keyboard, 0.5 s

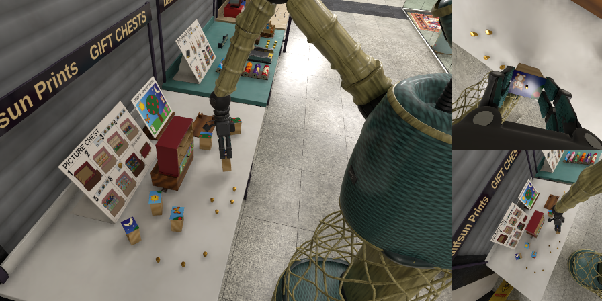R 46 865 977, 15 95 -27, 0 27 96, 58. Base. Camera 987, 3 66 75, 100 -5 0

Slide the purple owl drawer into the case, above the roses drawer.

> r3 s3 k11 e15 l6 x9
